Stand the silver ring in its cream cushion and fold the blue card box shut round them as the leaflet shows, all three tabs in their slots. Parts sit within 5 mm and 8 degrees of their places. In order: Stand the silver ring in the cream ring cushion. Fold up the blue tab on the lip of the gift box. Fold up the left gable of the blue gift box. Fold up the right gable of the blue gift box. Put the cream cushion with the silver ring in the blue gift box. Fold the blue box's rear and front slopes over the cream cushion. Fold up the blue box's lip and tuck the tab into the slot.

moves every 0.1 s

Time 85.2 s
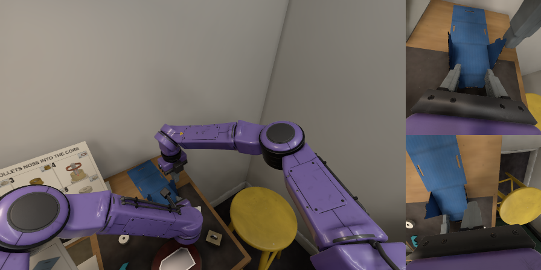C540 R477653364500600500576500565000e550574331 L472665345460565565585499553056e437573285

R470514478
R475523482
R481529487
R489531493
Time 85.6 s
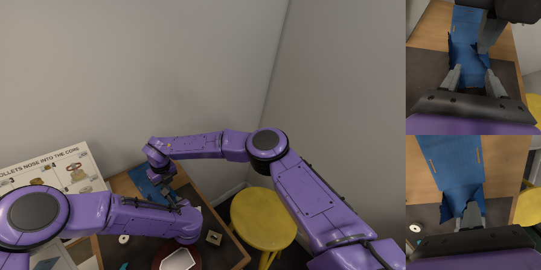C540 R467660356500600500576500565000e542578329 L472665345460565565585499553056e437573285

R494527497
R497518500
R499510501
hold
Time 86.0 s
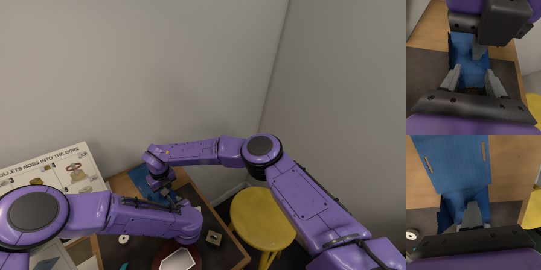C540 R466666355500600500576500565000e540582329 L472665345460565565585499553056e437573285

hold
hold
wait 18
R503487505
R507472509
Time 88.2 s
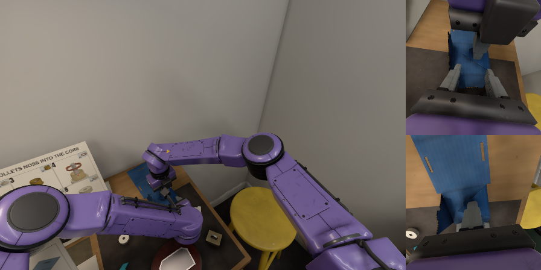C540 R467663355500600500576500565000e541581329 L472665345460565565585499553056e437573285

R515465515
R522469520499500500514 L498510500
R527474525499500500507 L498503500
R527477526500500500519 L498493498
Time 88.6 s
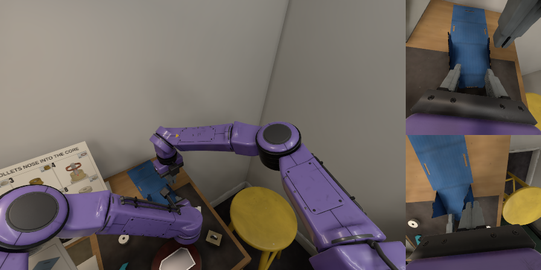C540 R475652362499600500576501565007e548574330 L472665344461566564585500553056e437573284

R519478517506500504500 L500482490497501499500
R509479505513500510503 L500471481497503499500
R501486495520500516500 L490469469496508499500
R498496491524500520504 L476472461494512498500
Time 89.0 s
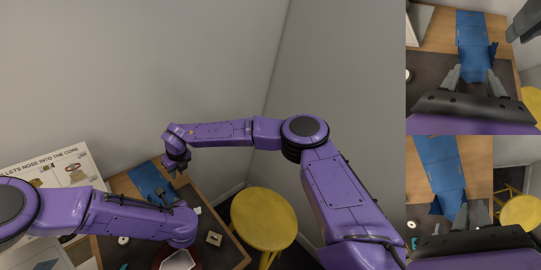C540 R478646364487598517576500564027e560570330 L470656336465569564588501547056e431565282

R496504491526500522500 L467476458492515497500
R495507491527500522504e541512496 L463477458491516497500
R496507491527499522500e534520496 L462477458491517497500
R497506489527499523504 L465478459492516497500
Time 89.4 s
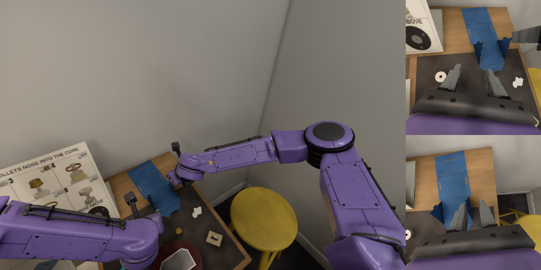C540 R478649361462580546576499565035e575574329 L458648321481576562596501529056e410554269

R498504489527499523500 L477485470494511498500
R498504489525500522500
R498503493517500516500
R500502498509500509500
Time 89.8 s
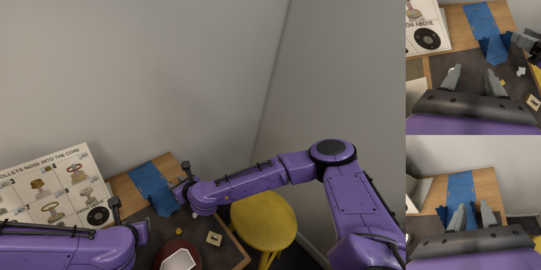C540 R477650358446555563576500565034e582585327 L454646316486579560598500522056e400550260

hold
R500501500 L499500499
hold
hold
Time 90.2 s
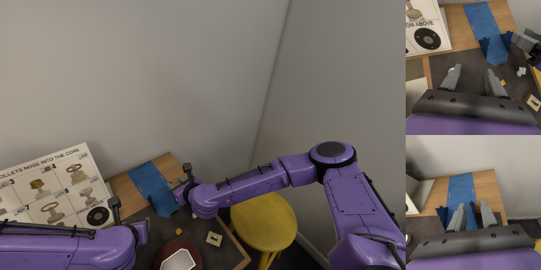C540 R477650358445553564576500565034e583586327 L454646316486579560598500522056e400550260

hold
hold
R501500500 L501500499
R501499499 L501499498
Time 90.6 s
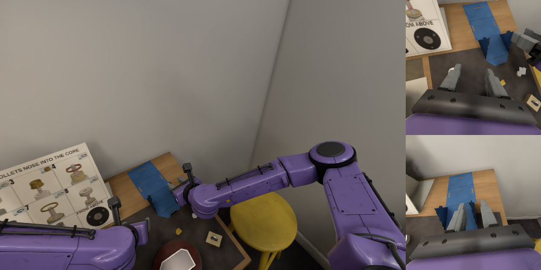C540 R477650357445553564576500565034e583586327 L454646316486579560598500522056e400550260

hold
hold
hold
R496504503
R492507507
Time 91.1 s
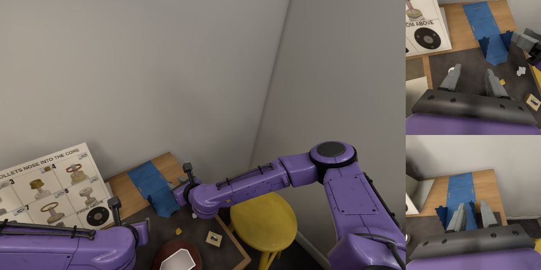C540 R477650358445553565576500565034e583586327 L454645315486579560598500522056e400550260

R489510509500499500500
R490510510
R493507506
R497503503
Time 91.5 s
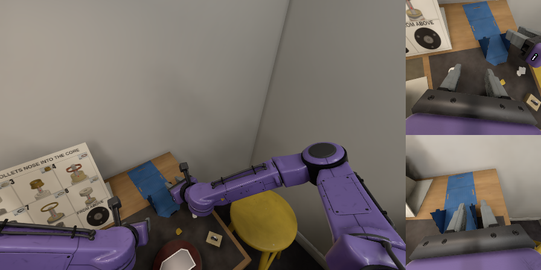C540 R473654361445553564576500565034e579588328 L454645315486579560598500522056e400550260

hold
R500499500500500500466
hold
R500500500
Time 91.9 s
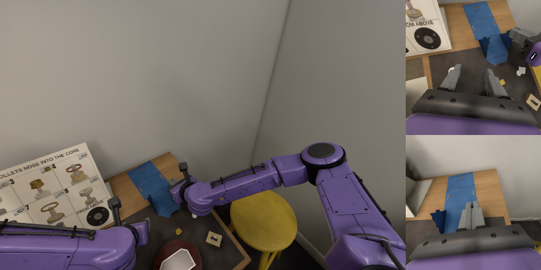C540 R473654361445553564576500565001e579588328 L454645315486579560598500522056e400550260

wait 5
R500500499
hold
hold
hold
R496498503492504494500
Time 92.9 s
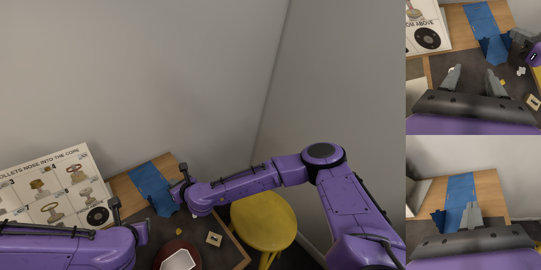C540 R473654361445554564576500565001e579588328 L454645315486579560598500522056e400550260

R494496505483508487500
R492495507477510482500
R492496508474511482500
R493497508473511483500
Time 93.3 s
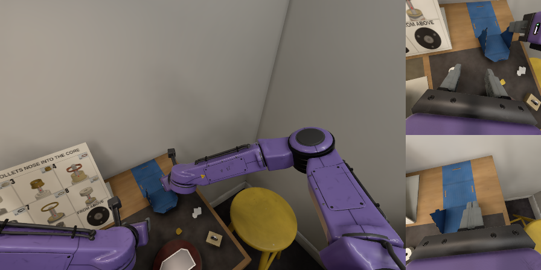C540 R470652364466578552583500555001e569579331 L454645316486579560598500522056e401550260

R494499508472511484500
R496501508472511485500
R496503509472512486500
R496505510472512486500
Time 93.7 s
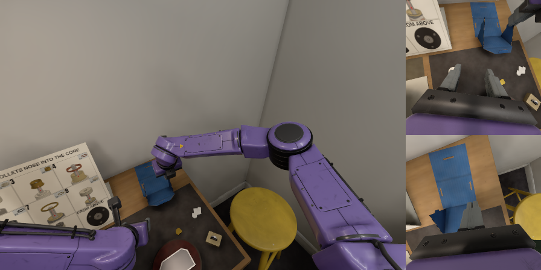C540 R468651367488596524590500544001e554575331 L454645316486579560598501522056e400550260

R497507510472512487500
R498509508475511490500
R500510507479510492500
R501510506482508493500
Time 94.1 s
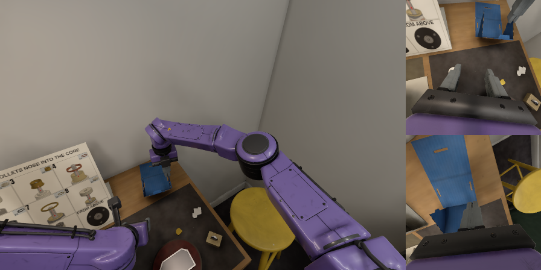C540 R468652370501600494594501533001e536579327 L454645316486579560598500522056e400550260

R501509504488506495500
R500507502
hold
hold
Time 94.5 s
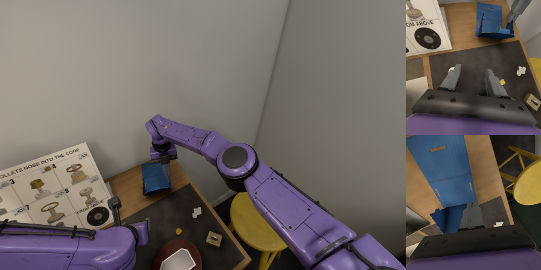C540 R468653371504599486595501530001e526584322 L454645316486579560598500522056e400550260

hold
hold
hold
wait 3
R501504499506500501500
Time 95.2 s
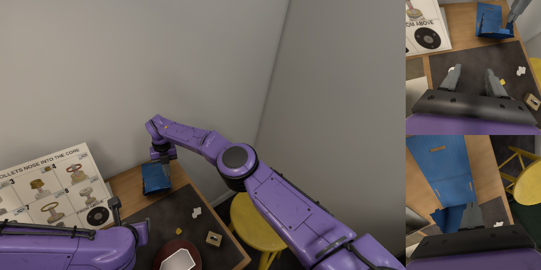C540 R468653371504599486595500530001e525584322 L454645316486579560598500522056e400550260

R502503496512500503500
R503501493517500504500
R505500491520501506500
R505500488524501507500
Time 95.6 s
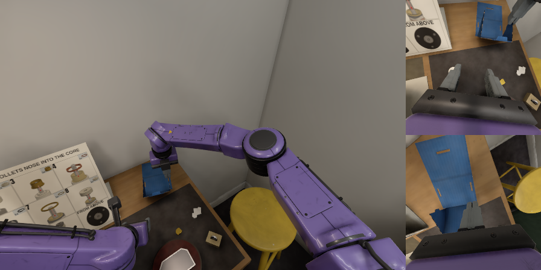C540 R468652368498600507596500529001e540577328 L454645316486579560598500522056e400550260

R506500486527500508500
R506500483528500508500e535488505
R506501483528500508500
R505502482527500509500
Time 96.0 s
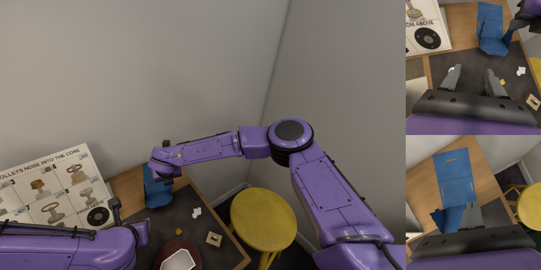C540 R471652362489591541596499529001e554572330 L454646316486579560598500522056e400550260

R503502485521499507500
hold
R500501496504500502500
hold
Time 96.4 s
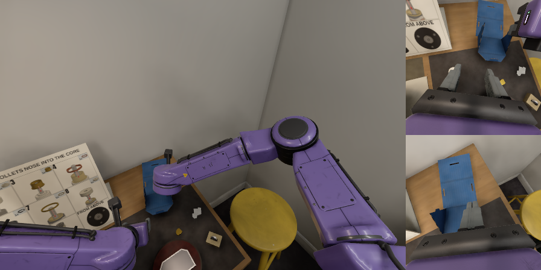C540 R471652359484583554596500529001e556571330 L454646315486579560598500522056e400550260

hold
R500500500499500500514
R500500500499500499510
R500500500500500500508
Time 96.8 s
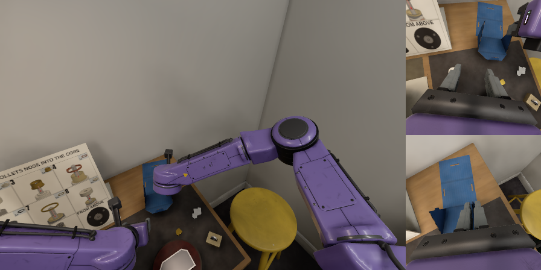C540 R471652359484583553596500529011e556571330 L454646315486579560598500522056e400550260

R500500500500500500500
R500500499500500500521
R507492493499498499500
R518480483498495498504
